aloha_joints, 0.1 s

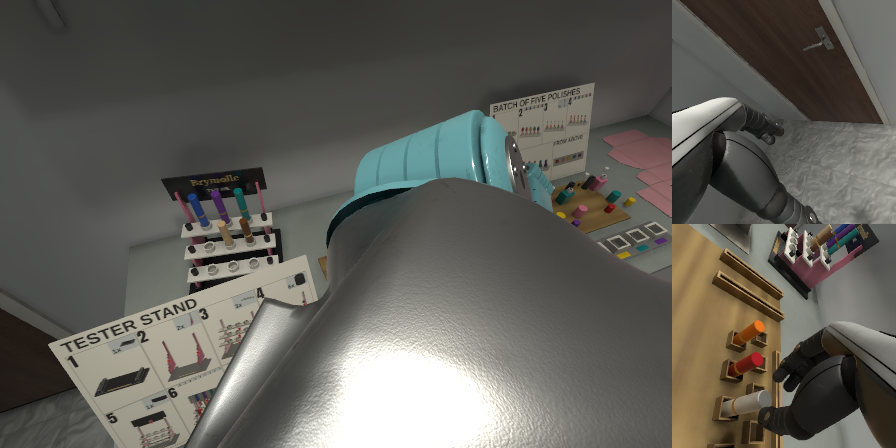R joints -35 23 89 57 75 -85 -113, -65 -649 121, 3 -15 -99, 99 17 0, 30, tips 15 24 124, 21 69 125, 4 69 125. L joints 75 43 -36 119 61 -115 51, 443 236 552, 0 0 -100, -100 0 0, 96, tips 15 12 123, 21 -106 124, 4 -106 125. Torso joints 497. Base. Head -71 50. Camera 47 -73 750, 21 -61 -76, -95 -32 0
[1.302, 0.755, -0.620, 2.080, 1.068, -2.010, 0.891, 1.00, 0.015, 0.012, 0.123, 0.021, -0.106, 0.124, 0.004, -0.106, 0.125, -0.609, 0.397, 1.549, 0.992, 1.316, -1.488, -1.971, 0.31, 0.015, 0.024, 0.124, 0.021, 0.069, 0.125, 0.004, 0.069, 0.125, 0.497, 0.000, 0.000, 0.000, -1.240, 0.864]

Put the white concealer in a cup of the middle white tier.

[1.302, 0.755, -0.620, 2.080, 1.068, -2.010, 0.891, 1.00, 0.015, 0.012, 0.123, 0.021, -0.106, 0.124, 0.004, -0.106, 0.125, -0.583, 0.420, 1.531, 0.902, 1.308, -1.451, -2.032, 0.31, 0.015, 0.023, 0.124, 0.021, 0.069, 0.125, 0.004, 0.069, 0.125, 0.497, 0.000, 0.000, 0.000, -1.240, 0.864]
